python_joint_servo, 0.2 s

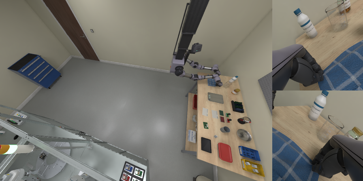R joints 58 -13 42 -6 -63 6, 758 -106 115, 0 9 -100, 99 10 1, 0, tips 14 38 124, 21 51 126, 5 51 125, -11 40 59, -27 38 54. L joints 60 -14 37 -5 -60 6, 765 97 116, 0 -9 -100, -99 11 -1, 0, tips 15 -39 125, 21 -50 125, 5 -50 126, -11 -47 122, -28 -48 110. Torso joints 413. Base. Camera -222 -1352 1594, -23 48 -85, 96 28 -11
right.servo_j([1.006, -0.233, 0.737, -0.100, -1.097, 0.098])
right.gripper.move(0.000)
right.move_thumb(0.014, 0.038, 0.124)
right.move_index(0.021, 0.051, 0.126)
right.move_middle(0.005, 0.051, 0.125)
right.move_ring(-0.011, 0.040, 0.059)
right.move_little(-0.027, 0.038, 0.054)
left.servo_j([1.054, -0.238, 0.643, -0.093, -1.051, 0.104])
left.gripper.move(0.000)
left.move_thumb(0.015, -0.039, 0.125)
left.move_index(0.021, -0.050, 0.125)
left.move_middle(0.005, -0.050, 0.126)
left.move_ring(-0.011, -0.047, 0.122)
left.move_little(-0.028, -0.048, 0.110)
torso.move(0.413)
base.move(0.000, 0.000, 0.000)

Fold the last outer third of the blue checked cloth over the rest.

right.servo_j([0.997, -0.234, 0.759, -0.098, -1.117, 0.092])
right.move_thumb(0.016, 0.050, 0.121)
right.move_index(0.020, 0.045, 0.124)
right.move_middle(0.005, 0.048, 0.123)
right.move_ring(-0.011, 0.041, 0.057)
right.move_little(-0.027, 0.039, 0.052)
left.servo_j([1.045, -0.238, 0.665, -0.089, -1.072, 0.097])
left.move_thumb(0.016, -0.052, 0.121)
left.move_index(0.021, -0.044, 0.123)
left.move_middle(0.005, -0.046, 0.124)
left.move_ring(-0.011, -0.048, 0.122)
left.move_little(-0.029, -0.048, 0.110)
